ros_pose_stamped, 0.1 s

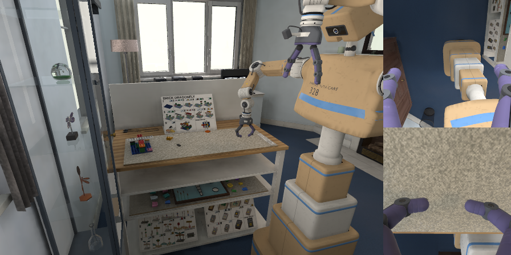R 233 -453 49, 0 0 -100, -100 2 0, 44, tips 0 -31 130, 0 30 131. L 397 182 545, 4 0 -100, 0 -100 0, 126, tips 0 75 146, 0 -74 147. Base. Camera 908 795 641, -22 -91 -35, -97 24 -1
right_pose: {position: {x: 0.2329, y: -0.4530, z: 0.0494}, orientation: {x: 0.700, y: -0.714, z: -0.002, w: 0.000}}
right_gripper: {position: 0.0443}
right_thumb: {thumb_x: 0.0000, thumb_y: -0.0309, thumb_z: 0.1300}
right_index: {index_x: 0.0000, index_y: 0.0300, index_z: 0.1307}
left_pose: {position: {x: 0.3975, y: 0.1822, z: 0.5446}, orientation: {x: -1.000, y: 0.000, z: -0.022, w: 0.000}}
left_gripper: {position: 0.1261}
left_thumb: {thumb_x: 0.0000, thumb_y: 0.0745, thumb_z: 0.1460}
left_index: {index_x: 0.0000, index_y: -0.0741, index_z: 0.1465}
base: {forward: 0.0000, left: 0.0000, turn_left: 0.000}

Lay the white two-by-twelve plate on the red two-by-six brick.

right_pose: {position: {x: 0.2324, y: -0.4529, z: 0.0495}, orientation: {x: 0.700, y: -0.714, z: -0.002, w: 0.000}}
right_gripper: {position: 0.0444}
right_thumb: {thumb_x: 0.0000, thumb_y: -0.0310, thumb_z: 0.1298}
right_index: {index_x: 0.0000, index_y: 0.0303, index_z: 0.1308}
left_pose: {position: {x: 0.3967, y: 0.1821, z: 0.5450}, orientation: {x: -1.000, y: 0.000, z: -0.022, w: 0.000}}
base: {forward: -0.0532, left: 0.0010, turn_left: -0.002}
